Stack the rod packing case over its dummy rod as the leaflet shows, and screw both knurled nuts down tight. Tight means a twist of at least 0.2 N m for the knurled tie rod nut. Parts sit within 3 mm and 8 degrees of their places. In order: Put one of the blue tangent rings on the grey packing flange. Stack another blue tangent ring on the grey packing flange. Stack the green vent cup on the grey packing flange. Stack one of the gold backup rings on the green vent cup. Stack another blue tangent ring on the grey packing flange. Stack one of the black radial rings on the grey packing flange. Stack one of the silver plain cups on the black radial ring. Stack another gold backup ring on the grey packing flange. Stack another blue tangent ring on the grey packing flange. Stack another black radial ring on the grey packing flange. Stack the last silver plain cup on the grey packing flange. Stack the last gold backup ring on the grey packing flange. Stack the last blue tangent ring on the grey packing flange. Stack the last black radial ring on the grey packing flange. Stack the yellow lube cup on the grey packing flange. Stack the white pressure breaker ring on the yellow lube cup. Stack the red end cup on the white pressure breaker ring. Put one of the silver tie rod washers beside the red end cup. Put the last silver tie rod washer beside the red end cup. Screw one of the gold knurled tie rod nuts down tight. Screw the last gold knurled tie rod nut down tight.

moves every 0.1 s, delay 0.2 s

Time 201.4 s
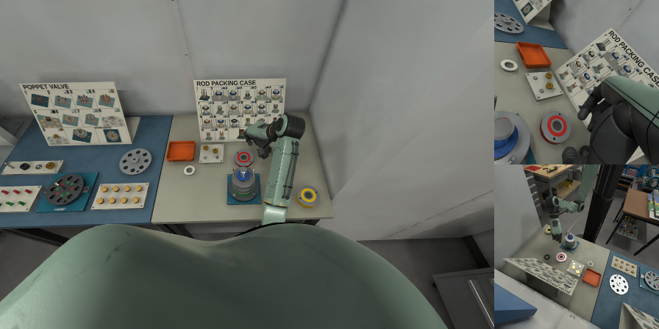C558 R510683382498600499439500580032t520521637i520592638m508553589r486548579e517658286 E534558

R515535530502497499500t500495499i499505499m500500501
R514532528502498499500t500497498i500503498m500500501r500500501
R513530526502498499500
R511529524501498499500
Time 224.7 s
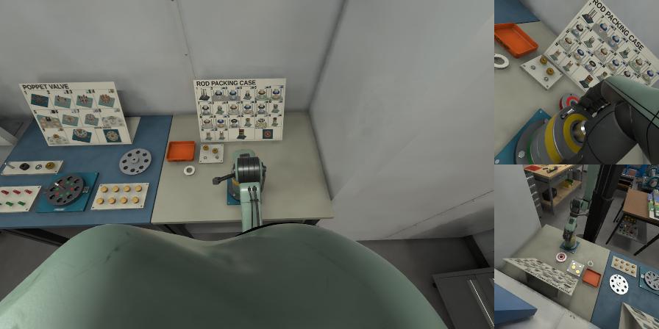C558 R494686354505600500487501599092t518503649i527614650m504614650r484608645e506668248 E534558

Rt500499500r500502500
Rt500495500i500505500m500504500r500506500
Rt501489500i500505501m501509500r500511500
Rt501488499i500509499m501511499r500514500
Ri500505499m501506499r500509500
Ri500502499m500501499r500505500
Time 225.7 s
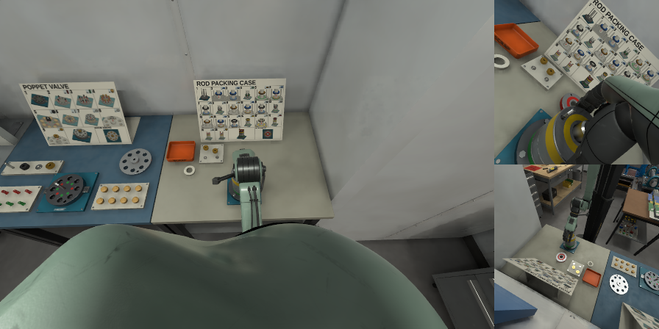C558 R494686354505600500487501599114t519489648i527620651m505624650r484624646e507668248 E534558

R501490500i500506498
R500481500
R500473500i500504499
R501471501500500501500
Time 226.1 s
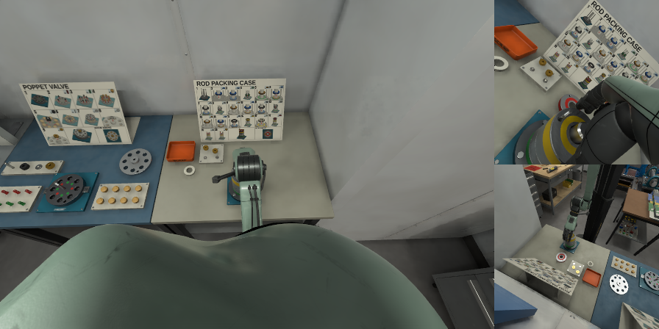C558 R494681354505600500487501599115t519489648i527622650m505624650r484624646e506668251 E534558

R501478501499500501500
R501487501
R500495500
hold
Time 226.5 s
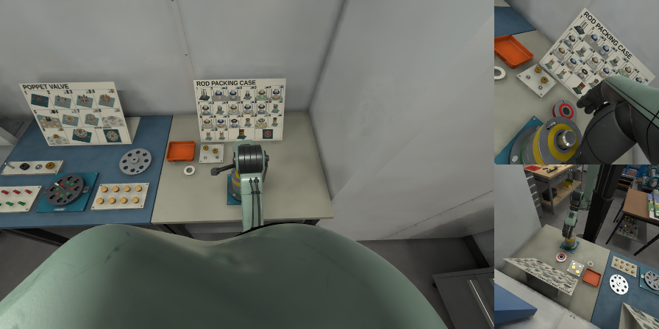C558 R495672354504600499487501599115t519489648i527624649m505624650r484624646e506667257 E534558

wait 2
Rm500499500
Rt500499500i498500500m500482499r500491501
Ri495501499m501447481r500456494
Rt500498500i494501499m502438458r502433468
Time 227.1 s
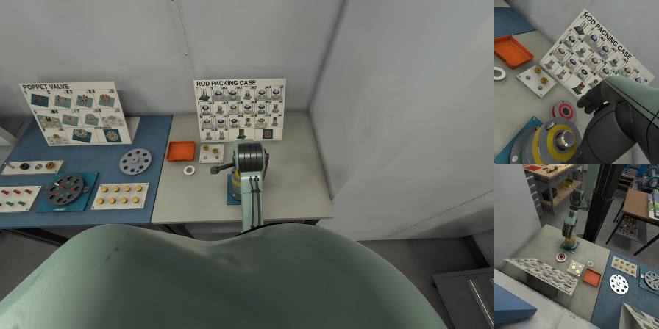C558 R495672354504600499487502599115t519489648i527624649m505623650r484624646e506667258 E534558

Ri495501499m502453445r503439439
Rm502481460r507470447
Rr502493472
Rr499498492
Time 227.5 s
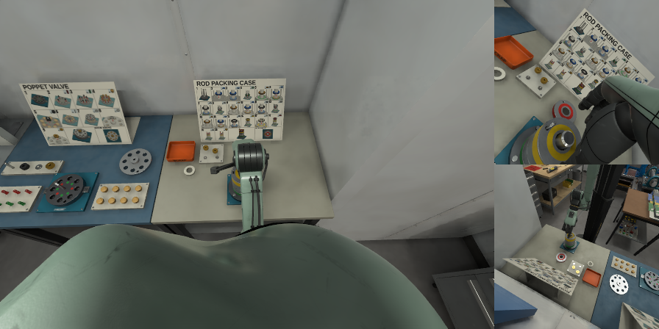C558 R495672354504600499487502599084t519487648i521622649m507558609r486555613e506667258 E534558

Rr499500494
Ri500503499
hold
hold
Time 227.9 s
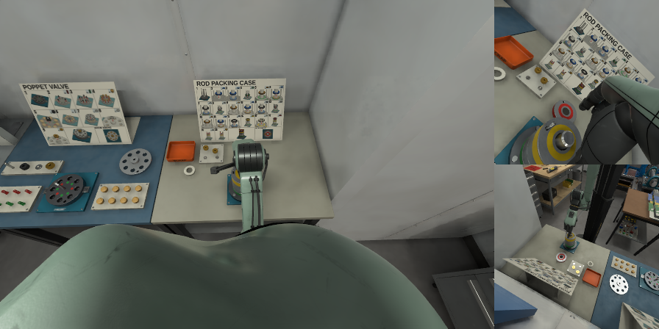C558 R495672354504600499487502599081t519487647i520622649m508553590r487548581e506667258 E534558

hold
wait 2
R495500502500496500500t500509502i500497501
R488501505500492500500t500512501i500493501
R478502509500486500500t500514501i500490501
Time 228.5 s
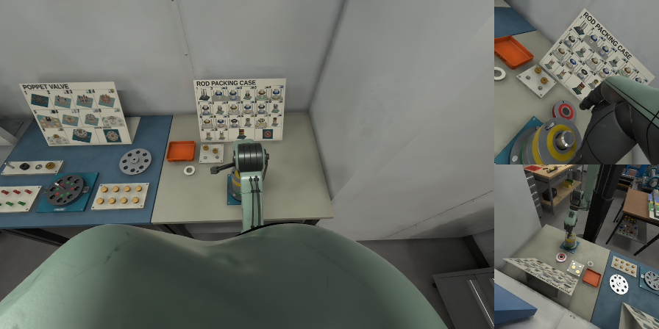C558 R494672354504600499486502599082t519487647i520624649m508553590r486548580e506667258 E534558

R468504512500480501500t500512500i500490500
R460509514500475501500t500511500i500491500
R456515515500471501500t500509499i499490500
R457521515500469502500t500510492i499490496
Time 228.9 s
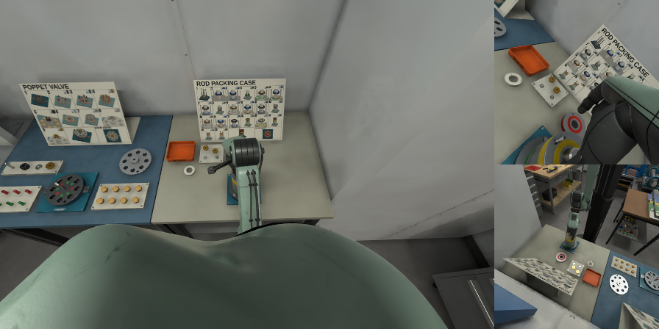C558 R483673358504600500462502593059t519504649i520611650m508553590r486548580e504666264 E534558

R459526515500469502500t501510486i500489490
R461532515500469502500t500502495i501494492
R461535515500469502500t500500497i501496492
R464534513500471502500t500502496i500499499
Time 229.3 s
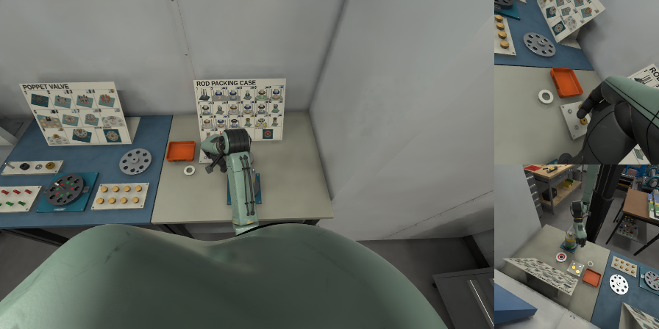C558 R464683365503600500424502565038t520518639i520596643m508553590r486548580e501663274 E534558

R466531512501474502500t499504495i500498495
R469529510501476502500t500502497i500499497
R473526508500478501500
R475524509500479501500
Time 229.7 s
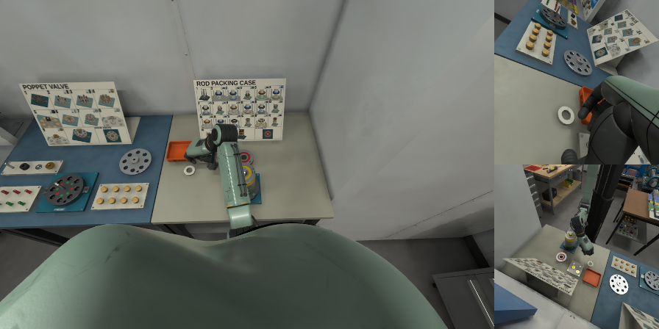C558 R450696370502600501405501532035t520519635i520594639m508553590r486548580e498659283 E534558

R476522509500481501500
R478520508500483501500
R480518508500484501500
R484514506500487501500
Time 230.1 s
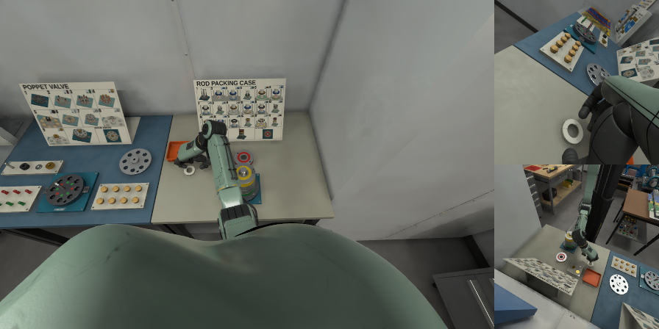C558 R438707374501600500400501500035t520519635i520593636m508553590r486548580e492652296 E534558

R489510504501491500500
R494506502501495500500
hold
hold
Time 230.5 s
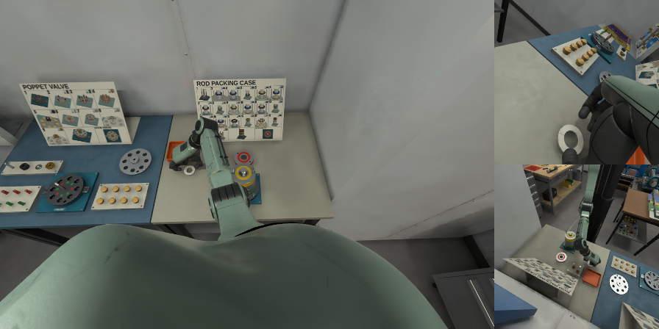C558 R431715376501600500402501479035t520519635i520593636m508553590r486548580e486642307 E534558

R501506500
R502513501
R502515501
R501514501
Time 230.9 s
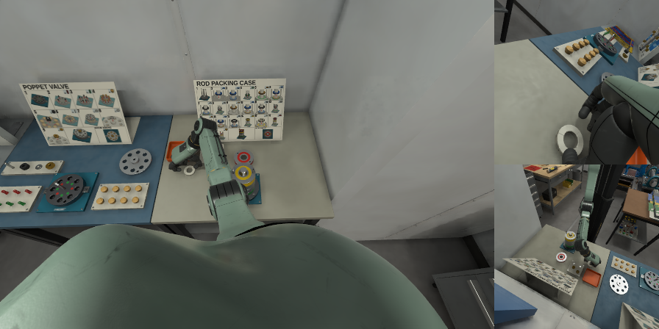C558 R430716377500600500402500479035t520519635i520593636m508553590r486548580e486642308 E534558

R501511501
R501507500
R501505499
hold
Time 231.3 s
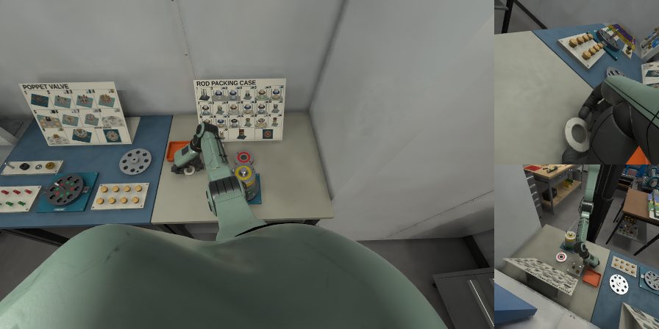C558 R431721377500600500402500479035t520519635i521593636m508553590r486548580e485640310 E534558

Rt501503494i501496494
R500505500t502505494i502495494
R500504500i501495496
Rt500499502i500500501
